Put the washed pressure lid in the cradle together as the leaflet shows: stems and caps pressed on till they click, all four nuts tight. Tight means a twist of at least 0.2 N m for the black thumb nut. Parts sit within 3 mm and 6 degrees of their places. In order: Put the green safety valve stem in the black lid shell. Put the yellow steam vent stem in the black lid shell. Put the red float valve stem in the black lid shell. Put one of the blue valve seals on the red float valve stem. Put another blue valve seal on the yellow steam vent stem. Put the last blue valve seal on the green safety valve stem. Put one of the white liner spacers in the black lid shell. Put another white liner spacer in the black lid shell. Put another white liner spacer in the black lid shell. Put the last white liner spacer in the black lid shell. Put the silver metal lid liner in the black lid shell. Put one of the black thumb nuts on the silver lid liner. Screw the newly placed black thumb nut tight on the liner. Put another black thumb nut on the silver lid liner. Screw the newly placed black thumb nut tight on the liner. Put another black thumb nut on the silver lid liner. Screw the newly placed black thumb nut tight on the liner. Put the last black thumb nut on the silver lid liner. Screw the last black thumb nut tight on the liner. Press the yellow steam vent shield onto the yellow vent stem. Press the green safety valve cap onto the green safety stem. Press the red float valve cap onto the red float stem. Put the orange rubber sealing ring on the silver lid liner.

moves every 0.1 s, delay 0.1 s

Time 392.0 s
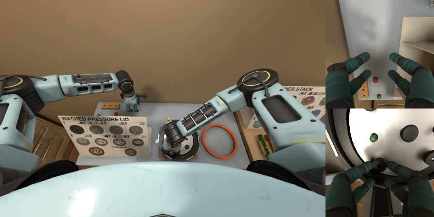C561 R506657275499600492599500484023t519481632i519520631m481517631r481483631e568563302 L453641335500600500496500400034t518525631i519475631m481475631r481525631e396557292 E500560

R493501503500566500500t500524488i500464480m500468480r500532480
R493501505500572500500i500466481m500477485r500524485
R494501507500574500500i500467482m500480488r500521488
R496500509500574500500t500522490r500520488
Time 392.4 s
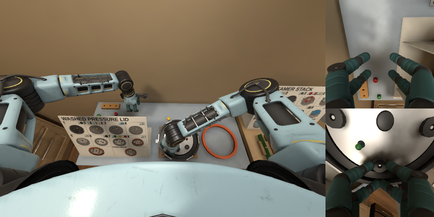C561 R504657276495600494574500433019t518483630i519518630m481505626r481495626e573570298 L453641335500600500496500400034t518525631i519475631m481475631r481525631e396557292 E500560

R498500509501574500500t500517493i500474487m500484491r500516491
R500500509501570500500t500506498i500491497m500494497r500505497
R502500508501559500500t500499500i500501500m500501500r500499500
R501499503501522501500t500497500i500503500m500503500r500497500
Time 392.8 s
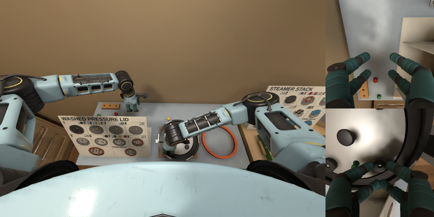C561 R502657280492600500496500400019t518483630i519518631m481505627r481495627e578579293 L453641335500600500496500400034t518525631i519475631m481475631r481525631e396557292 E500560

R499499497501482501500t500496500i500504500m500504500r500496500
R499498492501450501500
R500498490500435500500t500499500m500506501r500494501
R503499489500429500500t500499500m500510502r500491502
